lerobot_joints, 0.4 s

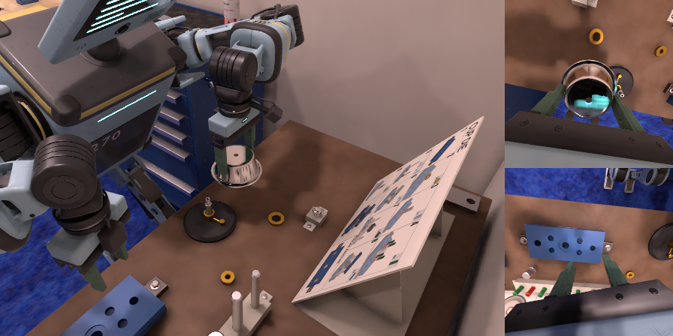R joints 138 58 -86 112 -75 103 -142, 462 -292 142, 0 0 -100, -29 96 0, 50. L joints 141 22 -90 102 -71 93 -100, 456 50 142, 0 0 -100, -1 -100 0, 85. Torso joints 333. Base. Camera 836 -423 638, -44 61 -66, 81 58 0
{"right_j1.pos": 138.3, "right_j2.pos": 58.3, "right_j3.pos": -86.1, "right_j4.pos": 111.6, "right_j5.pos": -75.3, "right_j6.pos": 103.2, "right_j7.pos": -141.7, "right_grip.pos": 46, "left_j1.pos": 141.5, "left_j2.pos": 21.8, "left_j3.pos": -89.8, "left_j4.pos": 101.8, "left_j5.pos": -70.8, "left_j6.pos": 93.4, "left_j7.pos": -99.7, "left_grip.pos": 77, "t1.pos": 333.1, "forward.pos": 0.0, "left.pos": 0.0, "turn_left.pos": 0.0}

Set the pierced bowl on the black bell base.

{"right_j1.pos": 138.2, "right_j2.pos": 58.3, "right_j3.pos": -86.2, "right_j4.pos": 111.6, "right_j5.pos": -75.4, "right_j6.pos": 103.1, "right_j7.pos": -141.7, "right_grip.pos": 46, "left_j1.pos": 141.7, "left_j2.pos": 13.1, "left_j3.pos": -89.6, "left_j4.pos": 96.7, "left_j5.pos": -70.5, "left_j6.pos": 92.3, "left_j7.pos": -96.3, "left_grip.pos": 69, "t1.pos": 333.3, "forward.pos": 0.0, "left.pos": 0.0, "turn_left.pos": 0.0}
